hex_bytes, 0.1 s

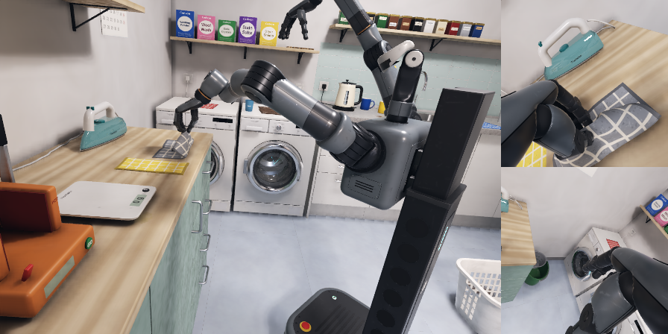R 166 -80 1280, 0 100 0, -71 0 71, 96, tips 17 -13 122, 29 106 124, 6 107 125, -18 107 121. L -225 300 1120, -1 100 4, 100 1 2, 0, tips 16 -40 122, 24 -56 124, 6 -57 124, -13 -52 121. Camera 1282, 3 36 93, 100 -9 0

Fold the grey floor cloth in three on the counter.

800800800800800800000800800800800800800800800800800800800800800800800800800FFF800800800800800800800800800800800800
